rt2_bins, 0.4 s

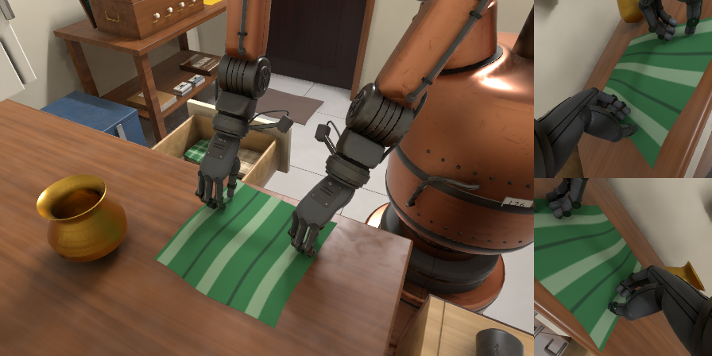R 408 -411 875, 1 0 -100, 100 -1 1, 19, tips 13 24 104, 18 55 105, 3 56 105, -10 56 102. L 422 -244 875, 1 0 -100, -93 36 -1, 18, tips 13 -25 104, 18 -56 105, 3 -56 105, -10 -56 102. Camera 763 -144 1319, -66 -34 -67, -45 89 -1

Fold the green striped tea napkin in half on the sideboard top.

0 108 120 128 128 128 146 179 128 127 128 128 128 128 128 128 128 128 128 128 96 120 127 128 129 147 179 128 129 128 128 128 128 128 128 128 128 128 128
